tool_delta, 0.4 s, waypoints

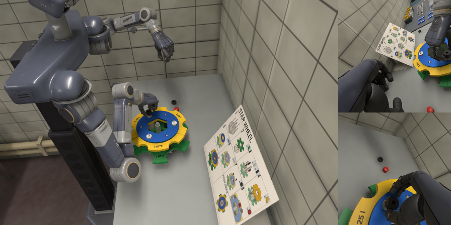R -158 801 850, 0 100 1, 68 -1 74, 33, tips 15 27 124, 25 75 125, 8 76 125, -10 43 56, -21 42 50. L -71 660 1054, 11 98 -18, -50 21 84, 22, tips 16 -21 106, 17 -73 108, 6 -44 74, -10 -40 66, -22 -39 60. Base. Camera 974, -5 69 72, 100 7 0

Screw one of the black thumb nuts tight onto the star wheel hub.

R518522500500500487498t500502500i500500500m500500500r500500500l500500500 L500500500500500500501t500500500i500500500m500500500r500500499l500500500 B500500500
